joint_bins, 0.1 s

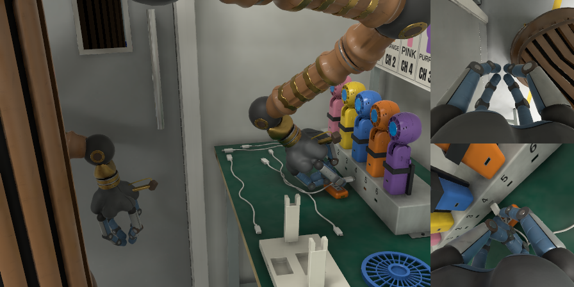R joints 11 81 -132 102 36 -84 -38, 668 -66 834, 61 -32 -72, -64 34 -69, 0, tips 0 35 115, 10 -5 177, 0 -7 140, -16 -1 179. L joints -35 -54 11 127 5 -66 137, 205 281 670, 16 0 -99, 34 -94 6, 16, tips 0 18 179, 18 0 178, 0 -18 179, -17 0 178. Torso joints 423. Base. Camera -193 -755 1386, 52 76 -38, 81 -58 -4

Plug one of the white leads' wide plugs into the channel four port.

131 130 130 129 133 132 124 0 128 128 128 128 128 128 128 128 128 128 128 128 128 128 128 128 128 128 128 21 128 128 128 128 128 128 128 128 128 128 128 128 128 128 128 128
